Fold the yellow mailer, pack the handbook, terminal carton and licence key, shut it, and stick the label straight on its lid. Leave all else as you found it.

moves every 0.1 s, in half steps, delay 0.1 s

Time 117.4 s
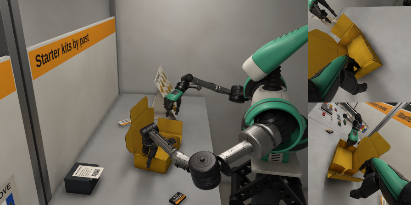C522 R525665602482598487437478425042t515505625i515581625m506543574r490540566l478539559e625648635 L494690522481598492477487404032t515486624i515421626m506457574r490460566l478461560e539638433

R521534551497492507500t500510500i500488500e536494506 Lm500498505
R516548539494492506500t500510500i500493500
R508560521491494505500t500509500i500495500
R501564506490498503500t500509500i500496500
R498562497490500503500t500499500i500498500
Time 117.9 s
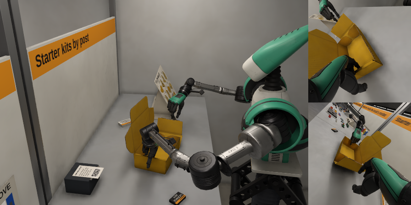C522 R528676610478595480443471423022t515520625i515569626m506543574r490540566l478539559e632651634 L494690522481598492477487404032t515486624i515421626m506457574r490460566l478461560e539638433

R497556490490498503500t500509498i501488497m500500499r500500499l501500499
R490536476493494504500t500503500i500499500m500501500r500500501l501500500
R482516457494490506500t500505500r500500501
R476500444494488506500t500504499i500499500m500500501r500501500
R476498440492486507500t501517495i502484495m500500497r500500497l500500498
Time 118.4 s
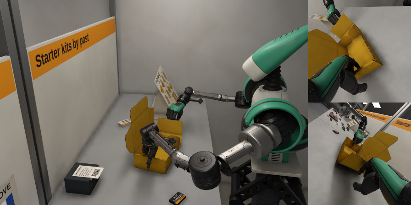C522 R525684602475593472449463422014t515525624i516566625m506544574r490540566l479539559e629657630 L494690522481598492477487404032t515486624i515421626m506457574r490460566l478461560e539638433

R477490442489486509500t500501500i500502500m500499500r500500499l500500501
R476484444486484511500r500500501 Lm500497505
R476484444486484511500m500500502
R477490442488484512500i499505501
R477500442493488509500i499503501
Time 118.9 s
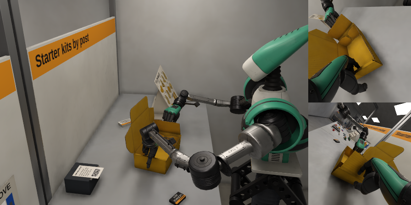C522 R520680587472587459464451421013t515527624i516566625m506543574r490540566l479539560e621663624 L494690522481598492476487404033t515486624i515421626m507456573r490460566l478461560e539638433

R478510443502492503500i499503501 Lm499498506
R481520456517496497500
R487528466529502490500
R491528477538506486500
R494524485544506483500
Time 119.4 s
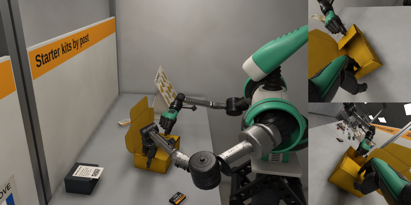C522 R516685577476593473464466413015t515526624i515569626m506544575r490540566l479539560e614663623 L494690522481598492477487404033t515486624i515421626m506457574r490460566l478461560e539638433

R494520490546506484500i500501500
R495522491545506482500
R496522493542506484500i500499500
R496518498534506487500 Lm500499506
R497514499521504492500i500498499
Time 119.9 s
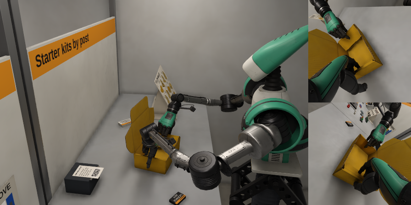C522 R516689576488599509457503410015t515526624i515570626m506544575r490540566l479539560e605658623 L494690522481598492477487404033t515486624i515421626m506457574r490460566l478461560e539638433

Ri500498499
Ri500498500
Rt500503499i501496499m500500499r500500499l500500499 Lm500498505
Rt500507499i501492499m500500498r500500498l500500498
Rm500500497r500500497l500500497
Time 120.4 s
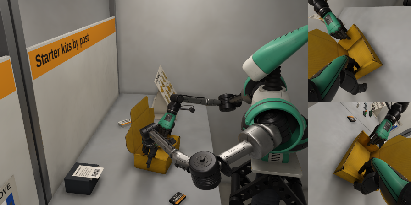C522 R516690576489599513456507410013t515528624i515568625m507544574r490540565l479539559e604658623 L494690522481598492476487404032t515486624i515421626m507457574r490460566l478461560e539638433

Rm500500497r500500497
Rt500506499m500500497r500500497l500500498
R499504503503500498500t501508498i502491498m500500497r500500497l500500498 Lm499498504
R498512501513502495500m500500497r500500497l501501498
R497518499520504490500t500505499i501494499m500500497r500500497l501501498
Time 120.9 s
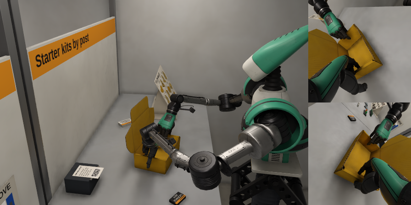C522 R516690577490598517456511411009t515530624i516565625m507544569r490540561l479540555e603657622 L494690522481598492477487404033t515486624i515421626m506457574r490460566l478461560e539638433

R498522497523504488500t500502500i500497500m500500497r500501498l500501498
R498520497522502489500t500501500i499501500m500500499 Lm500499505
R499516498515502494500t501501500i499501500m500500501r500501501l500500501
Ri500501500m500500502r500500502
R499506503t501501500m500500503r500500503l501499502
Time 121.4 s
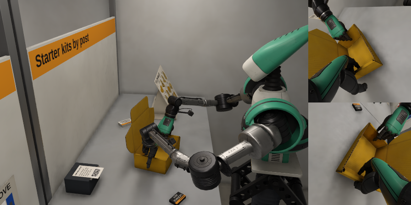C522 R516693576497595531455526415011t515528624i515565625m507544568r490541560l478541555e598657620 L494690522481598492477487404032t515486624i515421626m506457574r490460566l478461560e539638434

Rl500499502
Rm499500503r500500502
Rt502511497i501491498l500500501 L501498497
Rt503520494i503482495m500500499r500500499l501500499 L501474497
R500504504t503520493i503481494 L501446495499494498500
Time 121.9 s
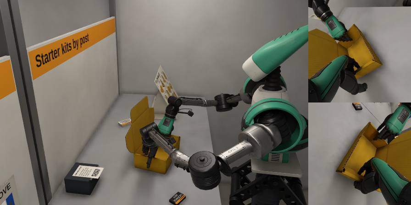C522 R515693576497595531455526415010t515529624i516565625m506544571r490541563l479540557e598657620 L494689521481598491476486404033t515486624i515421626m506456578r490460566l478461560e539638433

Rt503521493i503481494m500500497r499500498l500501498 L502422492501484497500m500500498
Rt502522492i502481493r499501498 L504428484501468495500
Rt502523492i502480493m500500498l500501498 L506448475504452491500
R500504504i503479492r500501498 L506466471506440490500m500501498e520478455
Rt503524491i504478492m500501498 L507470468506436490500
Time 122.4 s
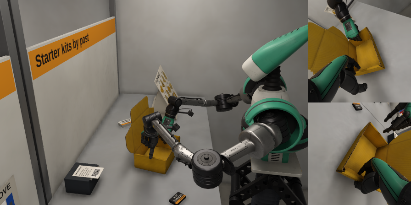C522 R515693577496595531455526415008t515530624i515564624m507544567r490542560l478541554e599657620 L495674517490599489507490401033t515486624i515421626m506456576r490460566l478461560e541632426

Rt504526490i504477491 L507470468506436490500
L507470468507438489500
R500504504t503527489i504475490r500500499l500500499 L505474474506446490500
Rt504528489i505474490m500500499 L504480479504458491500
R500504504t504529488i505474489 L503488489501472495500
